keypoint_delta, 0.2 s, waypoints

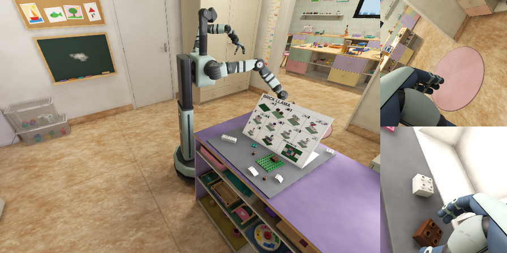R 616 711 1107, 0 100 0, -46 0 -89, 48, tips 13 8 105, 20 69 105, 5 70 105, -9 33 55. L 474 373 1858, 0 100 0, -96 0 -28, 81, tips 13 10 103, 18 -89 104, 3 -89 105, -11 -90 102. Base. Camera 752, -2 55 84, 100 3 0

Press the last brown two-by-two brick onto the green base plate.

R501509500503500504498500496t500500500i500500500m500500500r500500500 L500500500 B500500500
